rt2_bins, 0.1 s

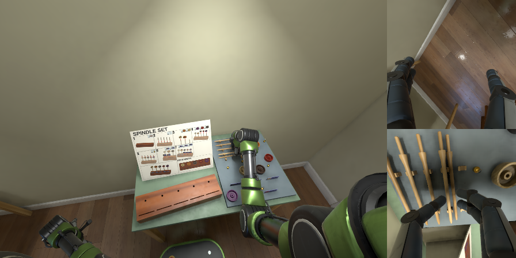R 582 -332 869, -1 0 -100, -100 -1 1, 18, tips 0 -18 145, 12 17 147, -12 17 147. L 322 558 681, 30 29 -91, -71 -57 -42, 126, tips 0 75 145, 12 -74 147, -12 -74 147. Base. Head -9 49. Camera 110 -11 1657, 65 -10 -75, -15 -99 0

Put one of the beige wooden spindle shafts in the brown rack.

0 129 128 124 129 130 127 219 128 128 128 128 128 128 128 128 128 128 128 128 128 128 128 0 128 128 128 128 128 128 128 128 128 128 128 128 128 128
